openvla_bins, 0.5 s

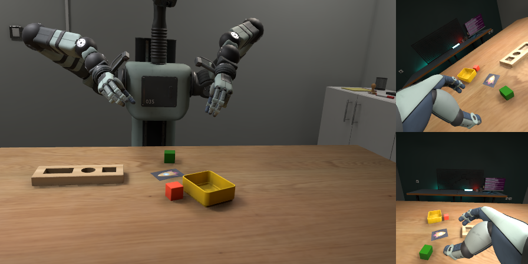R -197 -87 938, 71 71 -4, -15 9 -98, 56, tips 13 5 105, 20 74 106, 5 74 105, -9 34 56. L 36 -62 961, -37 93 8, -18 -16 97, 60, tips 13 -3 105, 20 -75 105, 6 -75 106, -8 -34 55. Camera 332, 6 -96 -26

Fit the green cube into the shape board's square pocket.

178 151 119 147 97 188 178 128 128 128 128 128 128 128 128 128 128 128 128 211 109 158 129 118 125 189 128 128 128 128 128 128 128 128 128 128 128 128
